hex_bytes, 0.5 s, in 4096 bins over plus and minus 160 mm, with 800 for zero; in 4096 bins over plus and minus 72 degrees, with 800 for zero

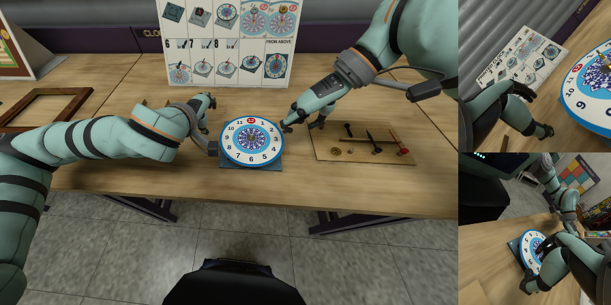R 141 256 218, 0 100 1, -98 0 -19, 21, tips 13 16 90, 14 63 92, 5 36 62. L -64 290 297, 9 91 39, -22 41 -89, 60, tips 13 -3 104, 18 -75 105, 4 -75 105. Base. Camera 330, -3 84 54, 100 4 0

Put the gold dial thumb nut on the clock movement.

94C47E8728037F8706BCD8008008008008008008008008008047FF800800800800421800800800800800800800800800800800800
